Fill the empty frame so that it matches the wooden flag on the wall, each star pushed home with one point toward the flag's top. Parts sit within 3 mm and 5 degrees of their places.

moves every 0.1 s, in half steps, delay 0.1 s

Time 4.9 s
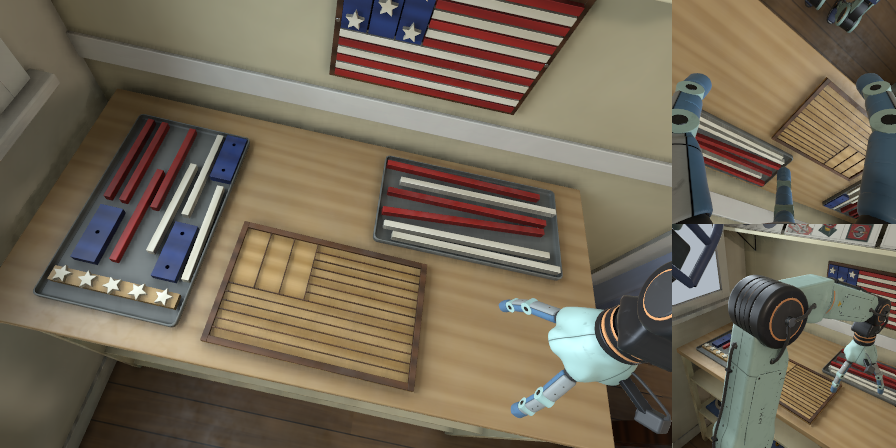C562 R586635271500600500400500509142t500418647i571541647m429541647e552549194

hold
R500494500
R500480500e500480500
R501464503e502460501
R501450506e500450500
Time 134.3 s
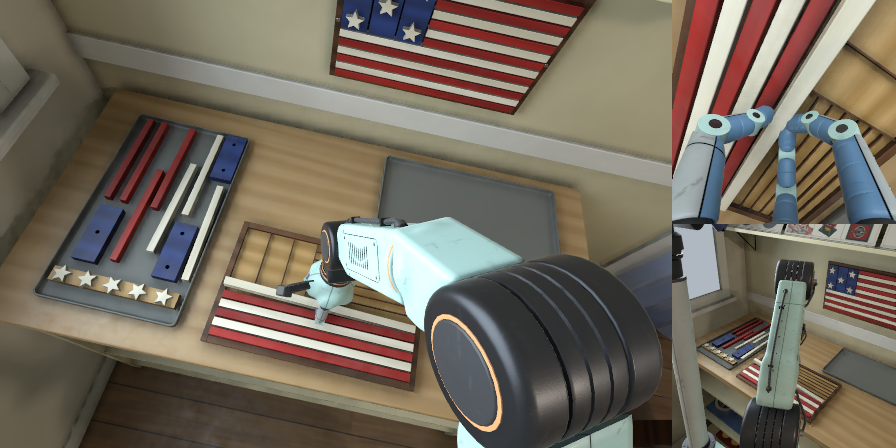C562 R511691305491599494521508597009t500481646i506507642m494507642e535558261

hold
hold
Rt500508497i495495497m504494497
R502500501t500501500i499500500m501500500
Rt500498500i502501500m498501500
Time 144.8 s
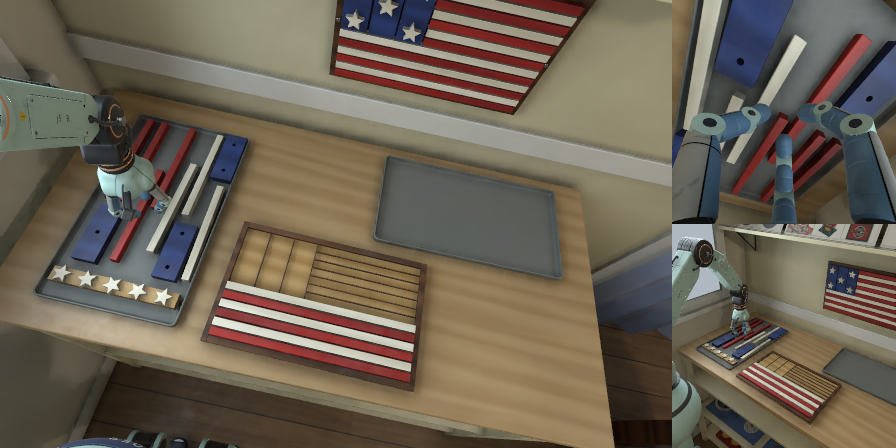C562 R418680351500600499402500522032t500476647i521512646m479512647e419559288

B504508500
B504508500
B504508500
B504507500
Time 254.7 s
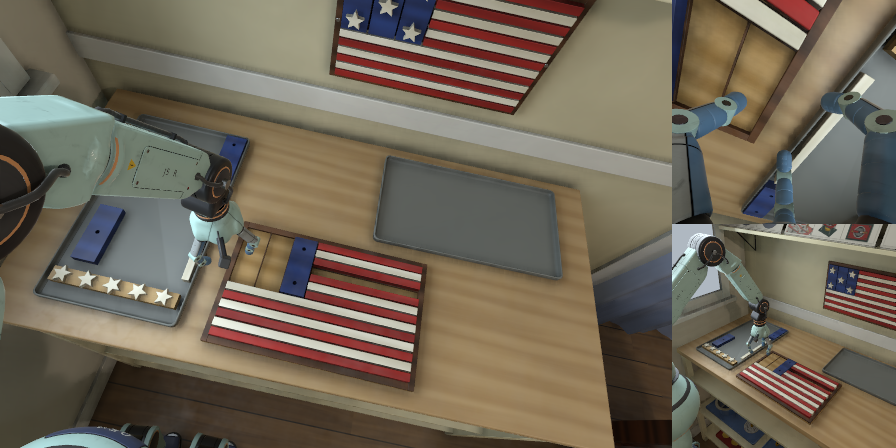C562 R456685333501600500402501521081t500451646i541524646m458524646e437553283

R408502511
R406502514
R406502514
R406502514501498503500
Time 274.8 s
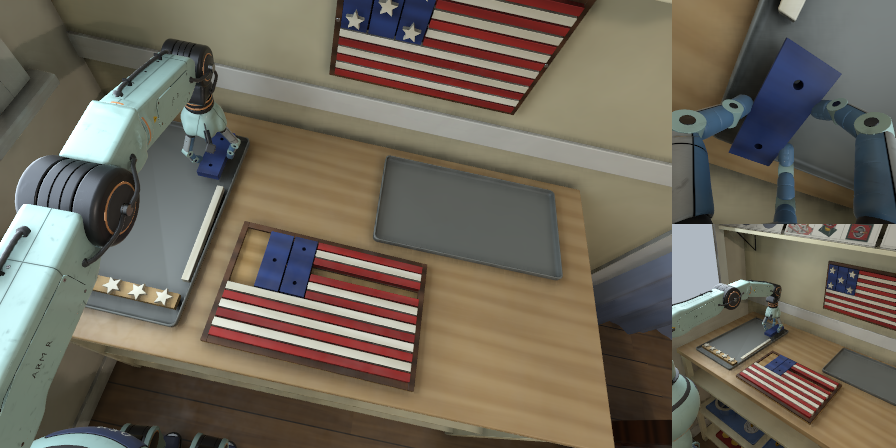C562 R444688396500600501402500520060t500458647i530520646m470521646e431607311

R500498500i490493497m510493497
Ri494494498m506494498
R501498498t500509498i501497500m498496500
R508494484t500507499i505498501m495497501
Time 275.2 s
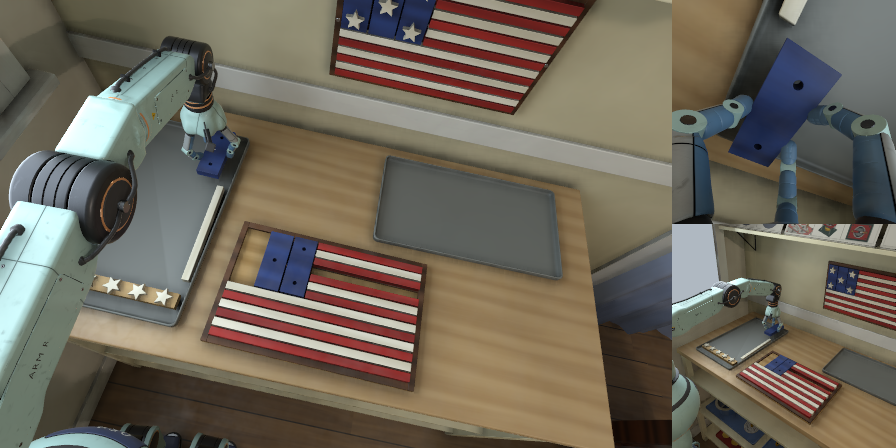C562 R444688396500600500402500520053t500458647i523520644m476520644e431607311

R515486467t500506499i506498501m494498501
R522482445t500505499i506498501m494498501
R527486431t500504500i504498501m496499501
R530492426498500496500i501498500m499498500
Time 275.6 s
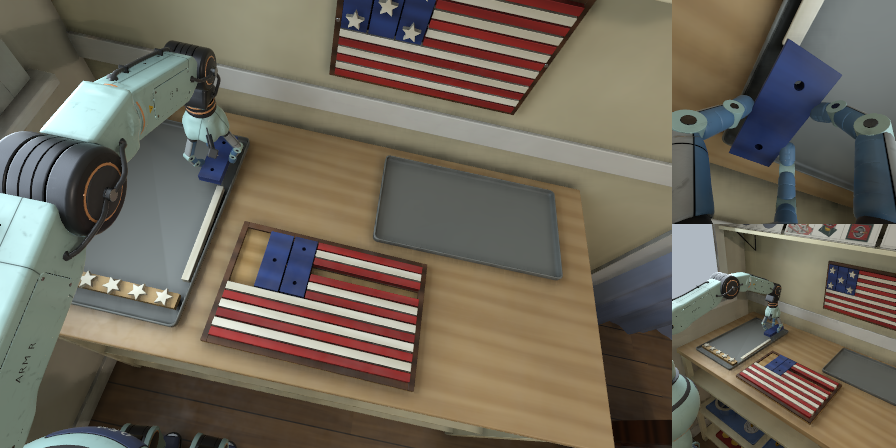C562 R447686389500600501402500520059t500459647i528521645m471521646e432593308

R531498425494500494500t500506499i495496499m505496499
R528500422493500493500i494496498m506495498
R529500421494500491500m505496499
R530500424496500492500t500505499i500498500m501498500
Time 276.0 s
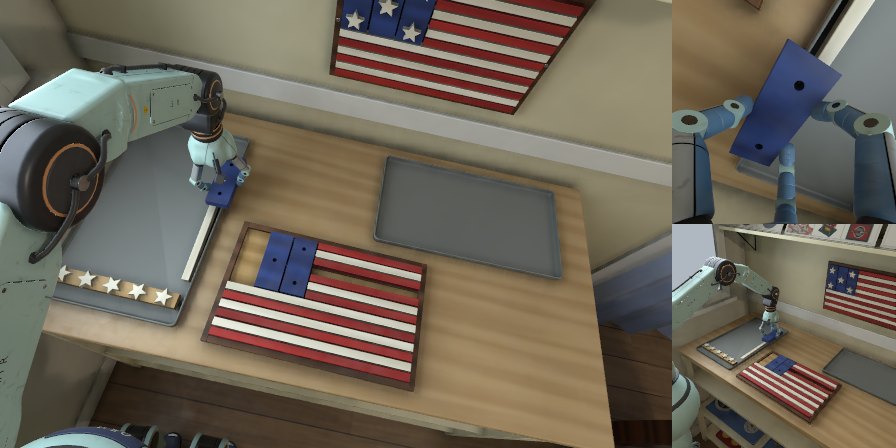C562 R455685370504600498402505520057t500459647i527521645m472521645e435573299

R530500426496500492500t500504499i503498500m498499500
R531500425494500491500i504498501m497499500
R531502425494502491500i504498501m496498501
R530502426494502491500i501498500m499497500
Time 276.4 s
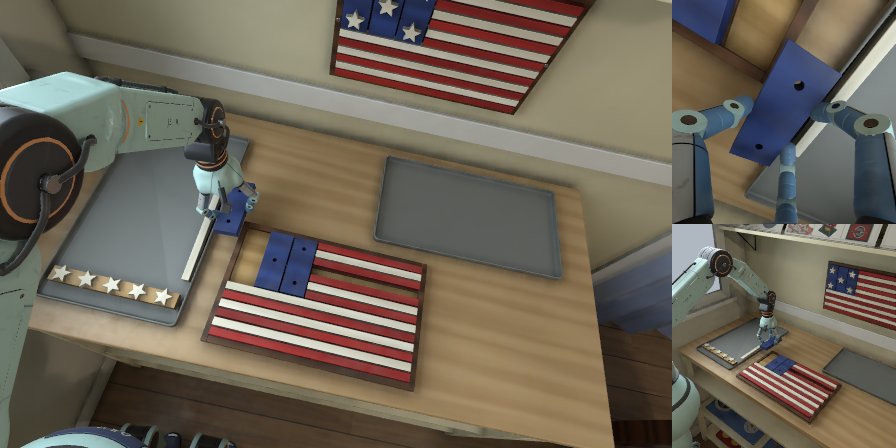C562 R462685353510599495403511519059t500459647i529521646m471522646e437564293

R530502426494500491500t500507498i498495499m502495499
R528508430t500508499i497494499m503494499
R523512436497500498500t500509499m503494499
R517512456i497494499m504494499
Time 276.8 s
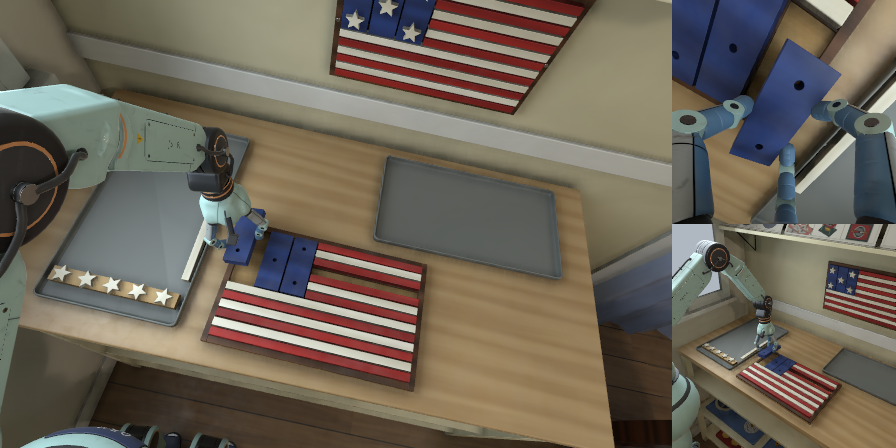C562 R467686339515599493403516519059t500459647i529521646m471521646e439560289

R507512478498500499500i498495499m503495499
Rt500507499i499496500m501496500
Rt500506499i501497500m499497500
Rt500505499i502498500m498497500
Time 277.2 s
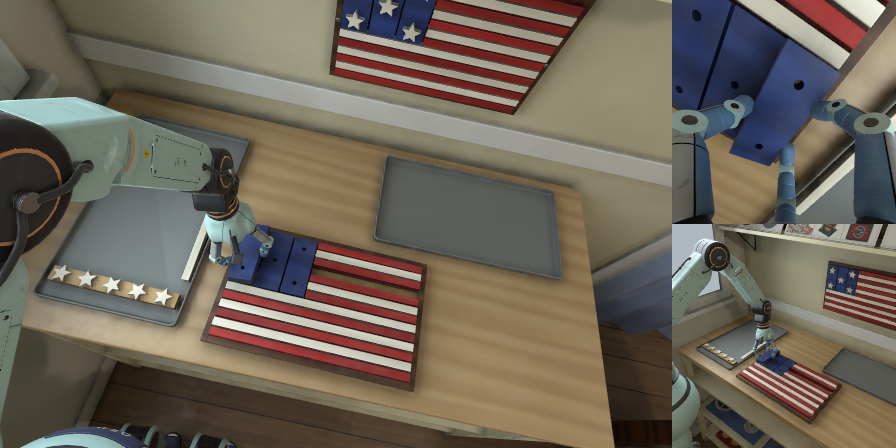C562 R470689333515598492403517519059t500459647i529521646m471521646e440559287

Ri502498500m498498500
Rt500504499i502498500m498498500
R500504500t500505499i501497500m499497500
R500508500497502501500t500507499i498496500m502496500
R500508500t500509498i496494499m504494499
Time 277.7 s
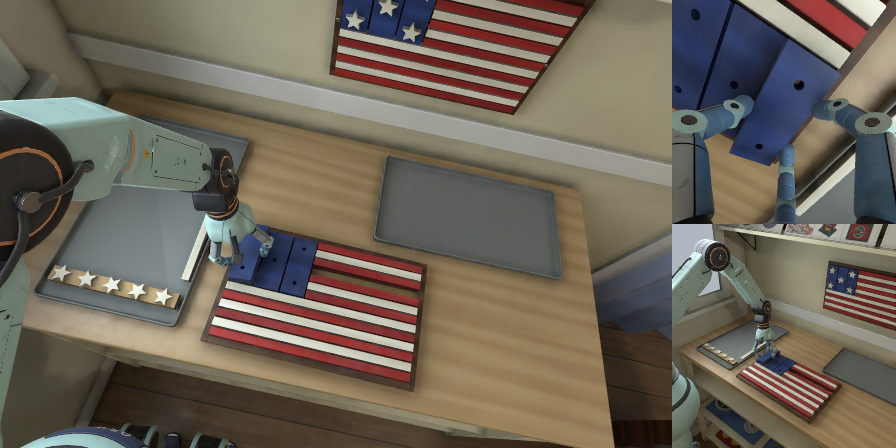C562 R470689333515598491403517519061t500459647i530521646m469521646e440559288

R500508500m505494499
R500506500t500507498i498496499m503496499
R500504500t500506499i499497500m501497500
Rt500505499i501497500m499497500
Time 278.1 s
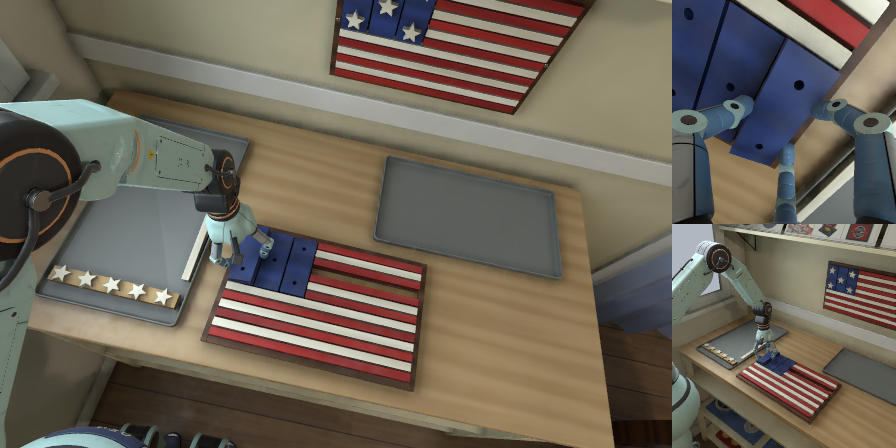C562 R470691333515598490403517520060t500459647i530521646m471521646e441561289

hold
Rm499497499
hold
Ri499497499m501497499
R499500502503500499500t500507499i497496499m503496499
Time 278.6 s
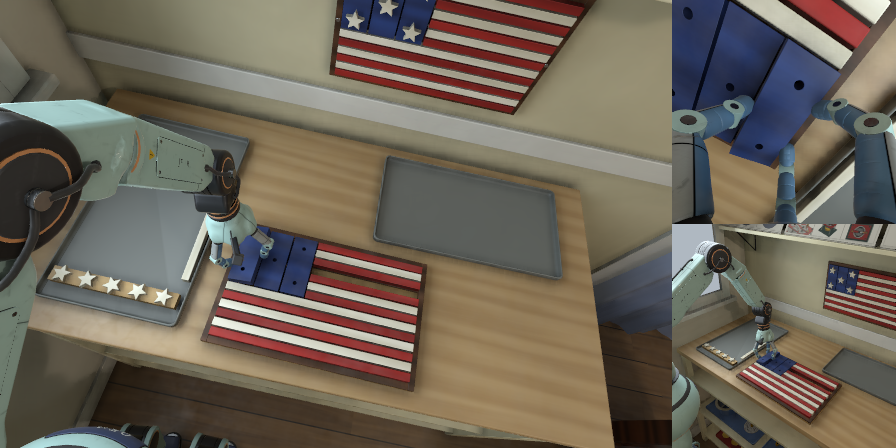C562 R470691333515598490403517520061t500459647i530521646m470521646e441561289

R498502503t500508498i496495498m504495499
R498502503504500501500t500509499i496495499
R497502501
R498502499504500501500
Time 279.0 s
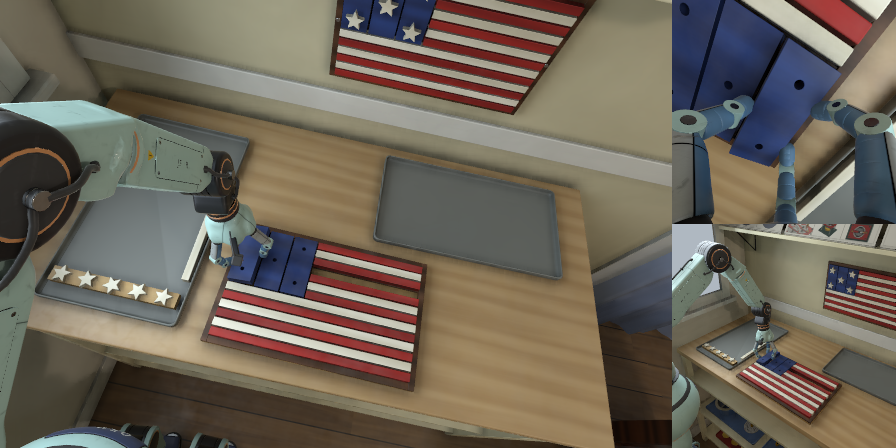C562 R469691333515599493403516520059t500459647i529521646m471521646e441560289

Rt500507498i498496499m502496499
R500502500t500506499i500497500m500497500
Rt500505499i501497500m498497500
Ri502497500
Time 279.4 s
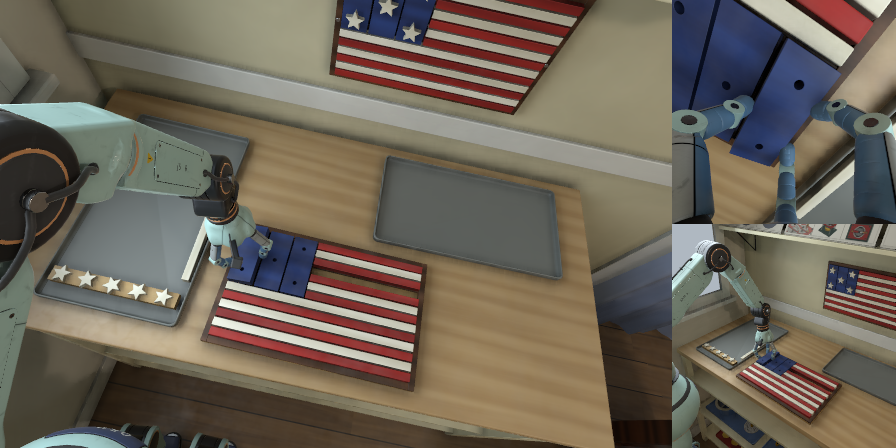C562 R469692333515599494403516521059t500459647i529521646m471521646e441560288

Ri501497500
Rt500504499m499497500
Rt500501500i500499500m500499500
Rt500499500i501501500m499501500
R500500500t500497500i503502500m497502500
Rt500495500i505503500m495503500
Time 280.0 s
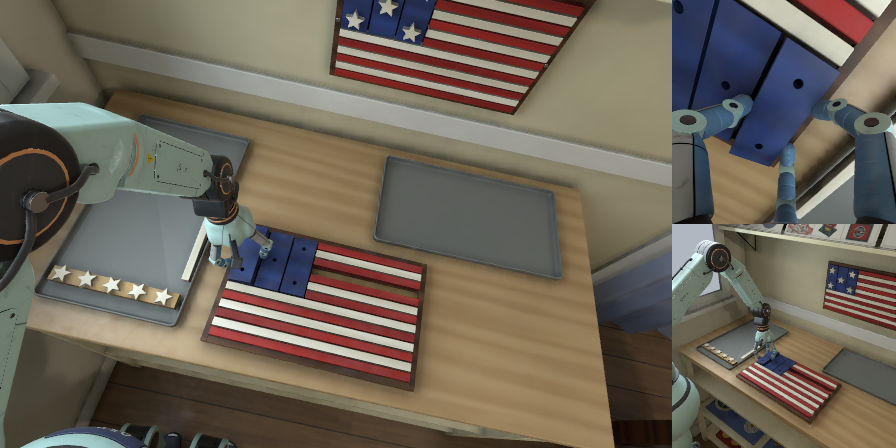C562 R469692333515599494403516521061t500457647i530521646m471521645e441560288

Rt500492499i510504500m488504501
Rt500496499i509502500m486504501
Rm486503501
Rt500502500m488503501
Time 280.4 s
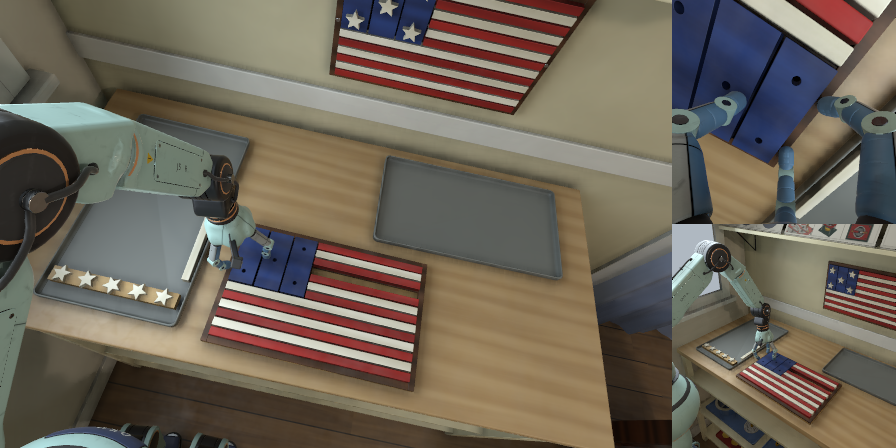C562 R469692333515599494403516521078t500450646i539524646m462524646e441560288

Rm491502501
R500500500
R500498500m495501501
R500498500
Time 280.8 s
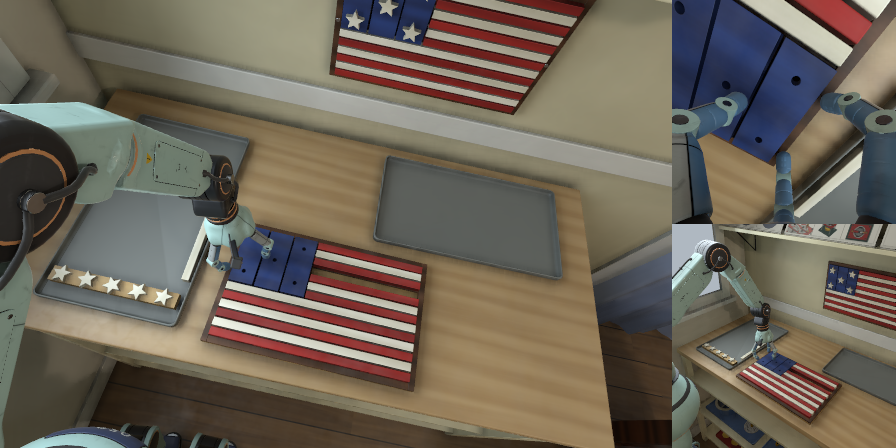C562 R469691333515599495403516521082t500452646i541524646m454525647e441560288

R500498500m501499500
Rm505498499
Rm506498499
Rm505499500
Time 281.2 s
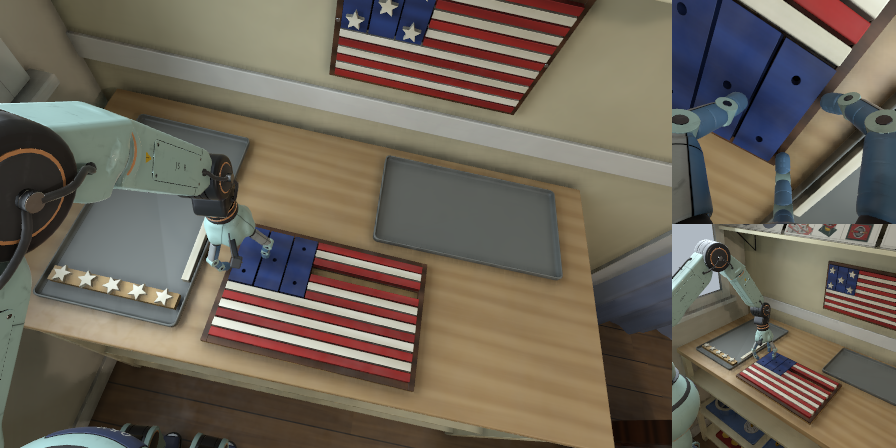C562 R469691333515599494403516521081t500452646i541524646m456524646e440559288

R500498500
R500492500
R499484502
R496478502
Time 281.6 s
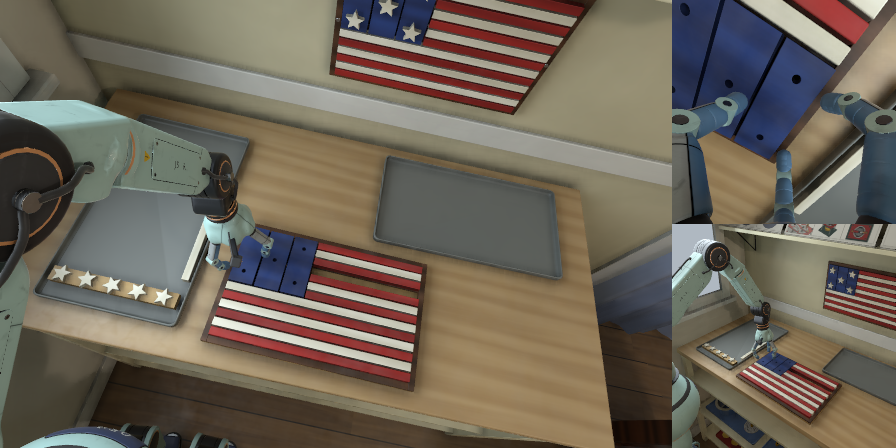C562 R469689333515599494403516521080t500452646i541524646m458524647e440558287

R495478504
R496486502
R499496502
hold
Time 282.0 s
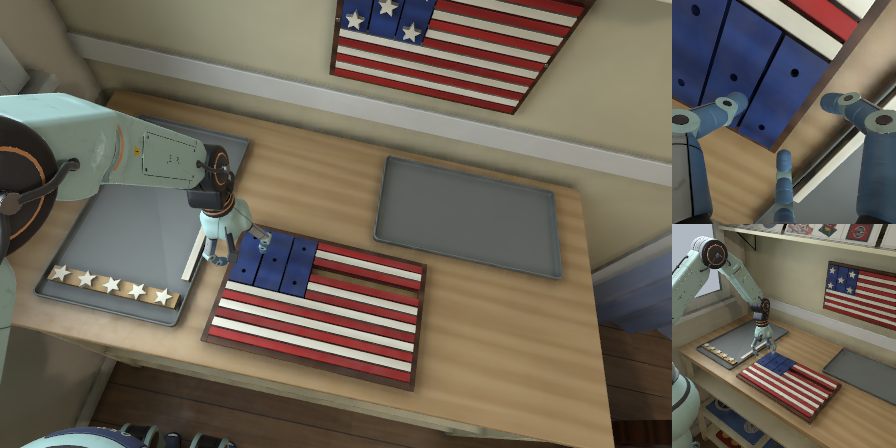C562 R468686333515599494403516521080t500452646i541524646m458524647e439557286

hold
R488496507501498503500t500506500i495497501m505497500
R474492514501498506500t500512500i490494501m510494500
R469492518503498507500t500512500i490493500m510494500
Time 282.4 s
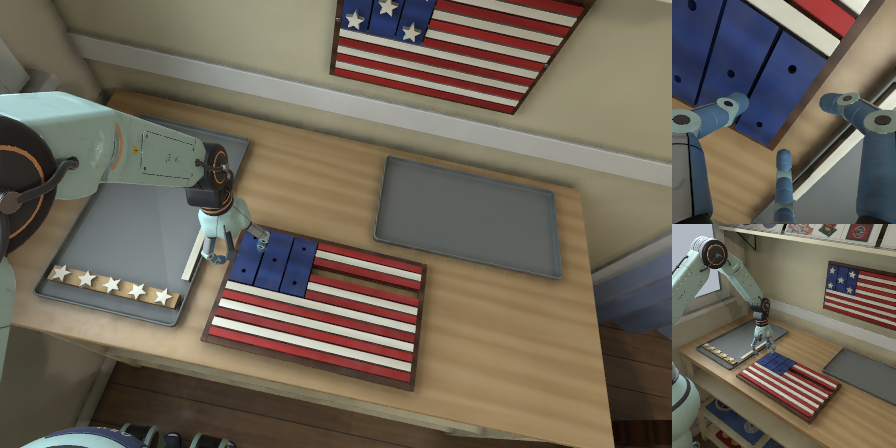C562 R465685335513599495403514520070t500458647i537522647m462522647e438556286

R468494519503498507500t500512500i490493500m511494500
R461498522504498508500t500512500i489493500m511494500
R453504524503498509500t500511500i490494500m511494500
R449506526504498512500t500504499i494497498m506497498
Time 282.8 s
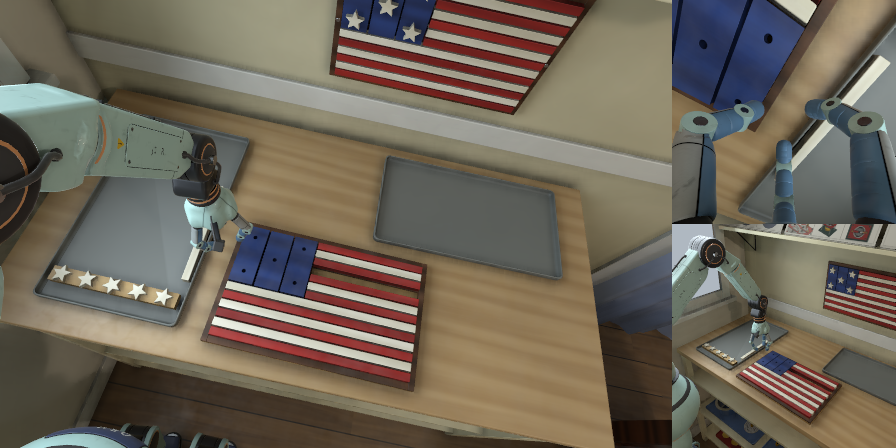C562 R458685339508600497402509519044t500471647i526515647m473515647e436556286

R451506527505498511500t500503500i496498500m504498500
R460510524503498507500t500505499i494497498m506496498
R469514518501500506500t500511497i487493495m513492495
R471516514501500506500t500502499i497498499m503498499
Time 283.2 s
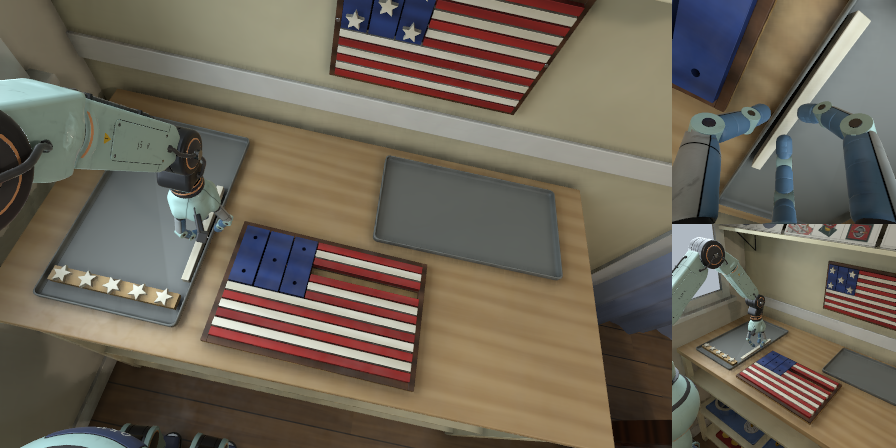C562 R447687345502600499402502518024t500480645i517510645m483510645e432559290

R472516513t500496501i504502502m496502502
R484514509502500501500
R495510504
R500506500
